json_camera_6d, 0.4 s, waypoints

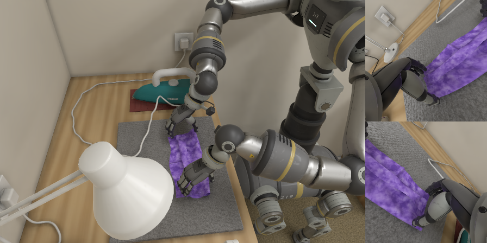R 4 38 952, 15 70 70, -98 22 -2, 71, tips 13 -2 104, 17 81 105, 3 81 105, -11 81 102, -23 81 89. L 44 179 805, 15 70 70, 97 -22 2, 71, tips 13 2 104, 17 -81 105, 3 -81 105, -11 -81 102, -23 -82 89. Camera 1633, 1 -73 -69
{"right": {"position": [0.004, 0.038, 0.952], "rotation": [0.168, 0.675, -0.718, -0.975, 0.221, -0.020], "gripper": 0.071, "thumb": [0.013, -0.002, 0.104], "index": [0.017, 0.081, 0.105], "middle": [0.003, 0.081, 0.105], "ring": [-0.011, 0.081, 0.102], "little": [-0.023, 0.081, 0.089]}, "left": {"position": [0.044, 0.179, 0.805], "rotation": [-0.172, -0.680, 0.713, 0.974, -0.225, 0.021], "gripper": 0.071, "thumb": [0.013, 0.002, 0.104], "index": [0.017, -0.081, 0.105], "middle": [0.003, -0.081, 0.105], "ring": [-0.011, -0.081, 0.102], "little": [-0.023, -0.082, 0.089]}}

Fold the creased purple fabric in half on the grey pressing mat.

{"right": {"position": [0.005, 0.037, 0.947], "rotation": [0.161, 0.680, -0.716, -0.984, 0.166, -0.063], "gripper": 0.070, "thumb": [0.013, -0.003, 0.104], "index": [0.017, 0.081, 0.105], "middle": [0.003, 0.081, 0.105], "ring": [-0.011, 0.081, 0.102], "little": [-0.023, 0.082, 0.089]}, "left": {"position": [0.044, 0.173, 0.802], "rotation": [-0.168, -0.677, 0.716, 0.983, -0.172, 0.068], "gripper": 0.071, "thumb": [0.013, 0.002, 0.105], "index": [0.017, -0.081, 0.105], "middle": [0.004, -0.081, 0.105], "ring": [-0.011, -0.081, 0.103], "little": [-0.023, -0.082, 0.089]}}
